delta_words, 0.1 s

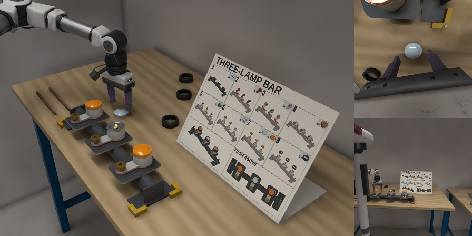R -203 664 1133, 0 100 -1, -78 1 63, 70. Base. Camera 711, 0 54 84, 100 1 0

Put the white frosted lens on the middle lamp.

R left 1 down 4 B500500500
